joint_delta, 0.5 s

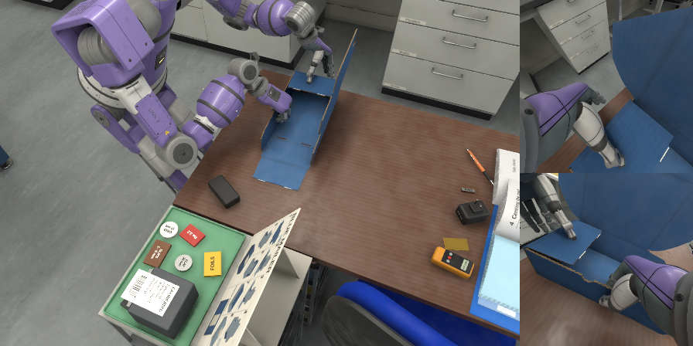R joints 52 8 -68 114 2 -90 72, 359 122 783, -12 23 -97, 99 9 -10, 0, tips 15 38 124, 21 50 125, 4 52 125, -12 51 121. L joints 27 36 -1 124 23 -101 97, 430 294 813, 17 -43 -88, -31 -88 37, 96, tips 15 12 122, 21 -106 124, 4 -115 124, -14 -121 116. Torso joints 409. Base. Camera 768 -765 1771, -29 52 -80, 90 44 -4

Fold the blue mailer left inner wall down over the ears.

R499499498494499505501501t505529487i499481491m500499500r501496498 L525497482493490458513500t499498500i500502501m500513503r501513505 B500500500
